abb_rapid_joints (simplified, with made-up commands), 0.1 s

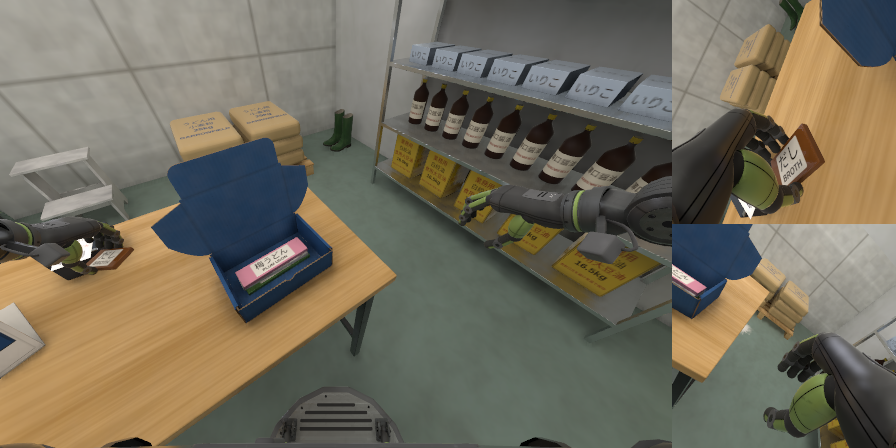R joints 50 95 -42 129 95 -42 2, 402 -282 210, 21 14 -97, 80 55 25, 47, tips 15 16 125, 21 77 126, 4 77 125, -12 78 121, -28 80 109. L joints 35 111 -48 116 79 -36 16, 386 507 141, 5 19 -98, -100 8 -4, 48, tips 14 -18 124, 22 -82 125, 4 -79 125, -12 -75 122, -27 -77 109. Torso joints 350. Base. Head 0 46. Camera 100 3 540, 70 0 -72, 0 -100 0
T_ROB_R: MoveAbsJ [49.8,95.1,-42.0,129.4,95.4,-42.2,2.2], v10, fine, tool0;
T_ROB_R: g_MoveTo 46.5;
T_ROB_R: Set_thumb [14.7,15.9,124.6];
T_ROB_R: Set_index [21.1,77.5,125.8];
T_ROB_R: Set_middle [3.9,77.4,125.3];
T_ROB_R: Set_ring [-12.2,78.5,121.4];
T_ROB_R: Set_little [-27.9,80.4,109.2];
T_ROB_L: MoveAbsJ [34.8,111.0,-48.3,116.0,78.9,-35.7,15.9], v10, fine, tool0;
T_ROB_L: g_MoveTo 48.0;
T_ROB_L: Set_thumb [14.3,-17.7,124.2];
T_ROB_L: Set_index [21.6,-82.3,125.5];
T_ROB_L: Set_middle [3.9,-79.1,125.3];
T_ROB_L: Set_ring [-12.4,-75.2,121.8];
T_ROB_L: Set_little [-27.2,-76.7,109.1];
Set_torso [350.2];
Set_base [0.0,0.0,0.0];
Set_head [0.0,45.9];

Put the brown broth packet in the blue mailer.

T_ROB_R: MoveAbsJ [49.7,95.3,-42.2,129.3,95.8,-41.9,1.7], v80, fine, tool0;
T_ROB_R: g_MoveTo 46.6;
T_ROB_R: Set_thumb [14.5,15.7,124.9];
T_ROB_R: Set_index [20.9,77.9,126.1];
T_ROB_R: Set_middle [3.9,77.4,125.4];
T_ROB_R: Set_ring [-12.2,78.3,121.3];
T_ROB_R: Set_little [-28.0,80.5,109.2];
T_ROB_L: MoveAbsJ [34.8,111.1,-48.1,116.2,78.6,-35.9,16.2], v150, fine, tool0;
T_ROB_L: g_MoveTo 33.2;
T_ROB_L: Set_thumb [15.9,-32.7,121.7];
T_ROB_L: Set_index [20.7,-69.7,124.3];
T_ROB_L: Set_middle [4.1,-76.3,124.9];
T_ROB_L: Set_ring [-12.4,-75.0,121.8];
T_ROB_L: Set_little [-27.2,-76.6,109.1];
Set_base [-1.1,-12.1,2.9];
